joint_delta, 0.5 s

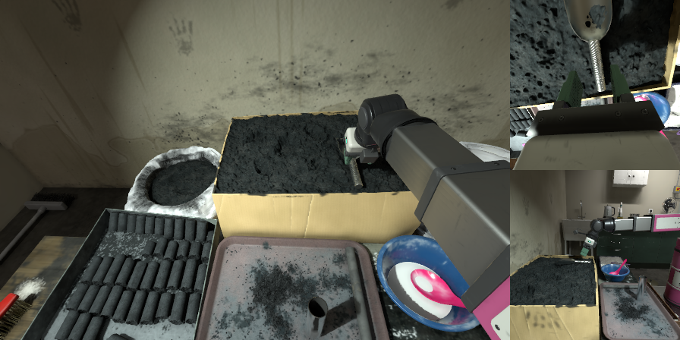R joints -9 86 92 95 -4 -63 10, 729 118 253, 40 0 -92, 1 -100 0, 47. Camera 198 296 698, 72 14 -68, 10 -99 -10

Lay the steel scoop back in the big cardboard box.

R497546487487500454500500
